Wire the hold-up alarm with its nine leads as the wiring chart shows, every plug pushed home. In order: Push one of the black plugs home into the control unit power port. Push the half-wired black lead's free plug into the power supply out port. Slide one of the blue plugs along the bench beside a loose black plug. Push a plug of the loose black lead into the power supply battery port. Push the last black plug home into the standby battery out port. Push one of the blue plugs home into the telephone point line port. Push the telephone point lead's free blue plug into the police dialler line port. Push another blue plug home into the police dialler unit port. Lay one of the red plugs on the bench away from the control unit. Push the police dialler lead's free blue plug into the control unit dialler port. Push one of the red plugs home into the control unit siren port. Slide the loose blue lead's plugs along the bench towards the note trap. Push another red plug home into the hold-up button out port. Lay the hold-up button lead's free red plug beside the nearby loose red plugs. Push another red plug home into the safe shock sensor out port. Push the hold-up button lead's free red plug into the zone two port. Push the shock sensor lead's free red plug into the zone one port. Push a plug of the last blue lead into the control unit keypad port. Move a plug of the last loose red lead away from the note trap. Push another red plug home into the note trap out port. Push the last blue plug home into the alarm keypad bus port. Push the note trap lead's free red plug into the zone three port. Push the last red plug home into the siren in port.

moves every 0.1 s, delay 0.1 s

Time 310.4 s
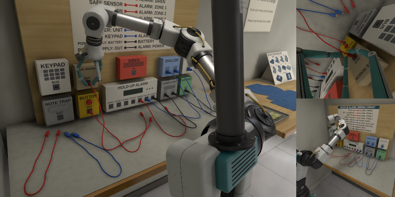C523 R441575466481594529448466578023t500481667i515509699m485509700e542524455

R548484488500504500500
R559500496500505500500
R562514504500506500500
R559526515500506499500e554514522
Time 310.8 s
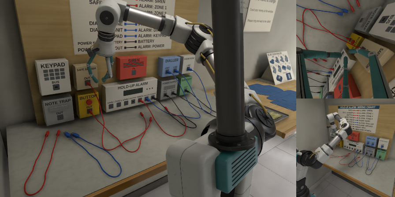C523 R457573464482594530452465580023t500481667i515509699m485509700e557522459

R554533523499506499500e552519521
R550538528499506499500e550523520
R547540530499506499500e546526518
R546542531500506499500e546528516
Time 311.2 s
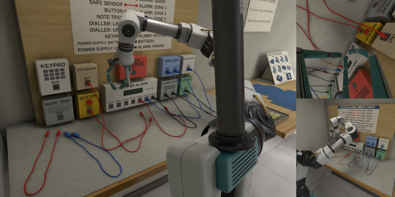C523 R475585472484594531457465584023t500481667i515509699m485509700e573528465

R544541531500506500500e544528513
R543539530500506500500
R541535526500506500500
R536531522500506499500
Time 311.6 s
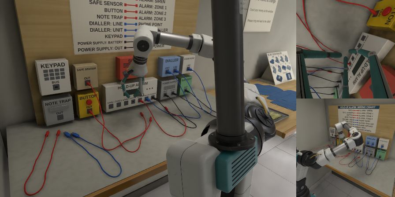C523 R489598482486594532463466586023t500481667i515509699m485509700e588537468

R530526519500505499500
R524520515500504499500
R519515512
R512509507
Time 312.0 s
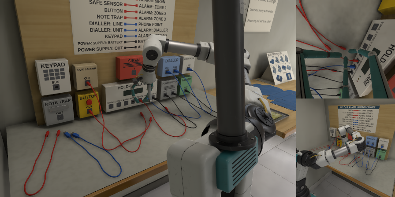C523 R498605488488594532467466588023t500481667i515509699m485509700e596543468

R506504503
hold
hold
hold
R498512498
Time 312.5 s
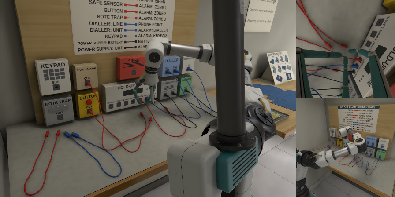C523 R500607489489594532467466588023t500481667i515509699m485509700e597544468

R496525497e498508503
R495536498e496510504
R495537499500501500500
R497531499
